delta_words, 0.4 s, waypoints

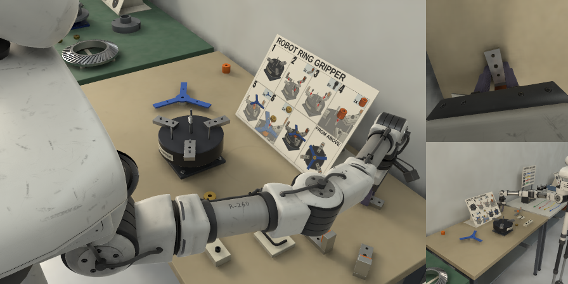R 417 782 789, 1 100 0, -60 1 -80, 28. Base. Camera 796, 0 61 80, 100 -1 0

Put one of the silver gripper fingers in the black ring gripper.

R up 31 tipaway 0 close 28 B500500500
